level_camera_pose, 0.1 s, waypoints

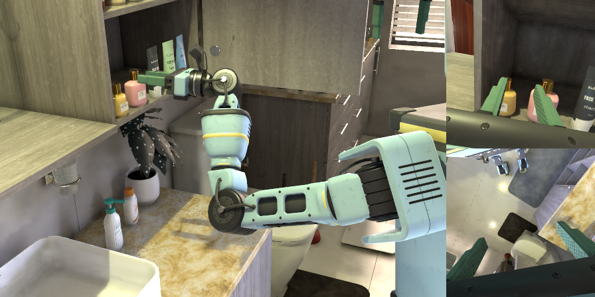R 398 219 1132, 0 100 0, -93 0 -36, 110. L -198 335 1194, -97 -6 26, 25 9 96, 42. Camera 1690, -1 41 91, 100 2 0
R600555533500600500407500464110 L450584549403494526525509596042

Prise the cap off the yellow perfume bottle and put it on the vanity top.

L450587547404527507508501600042
